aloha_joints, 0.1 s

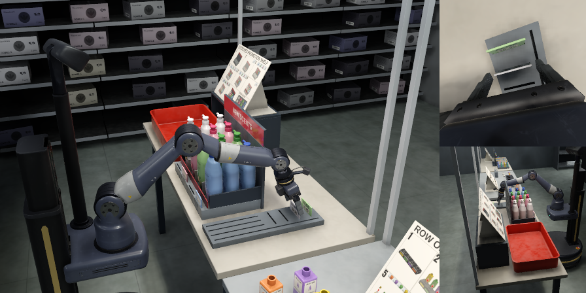R joints 11 57 45 5 59 -13, 739 -110 843, 34 1 -94, 2 -100 0, 96. Torso joints 372. Base. Camera 19 -1450 1799, 27 86 -43, 95 -30 -1
[0.185, 0.993, 0.781, 0.085, 1.024, -0.232, 0.87, 0.372, 0.000, 0.000, 0.000]

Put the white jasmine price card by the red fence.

[0.184, 1.024, 0.772, 0.085, 1.000, -0.231, 0.87, 0.372, 0.000, 0.000, 0.000]
